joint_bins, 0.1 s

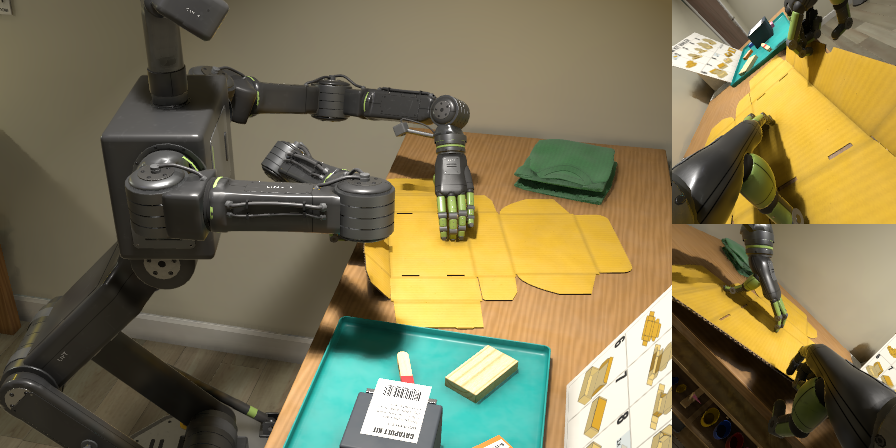R joints 91 7 -101 131 43 -107 120, 349 28 875, 18 1 -98, 98 2 18, 24, tips 17 19 106, 16 74 107, 6 44 74, -10 40 66, -21 39 60. L joints 67 41 -64 80 101 -76 -57, 518 162 840, 1 1 -100, -1 100 1, 96, tips 15 37 106, 21 -129 107, 4 -130 108, -12 -131 104, -31 -125 84. Torso joints 337. Base. Camera 368 -1376 1732, -4 86 -50, 100 4 -2

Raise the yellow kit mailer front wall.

128 128 128 128 129 128 128 65 128 128 128 128 128 128 128 128 128 128 128 128 128 128 128 128 128 128 128 128 128 128 255 128 128 128 128 128 128 128 128 128 128 128 128 128 128 128 128 128 128 128
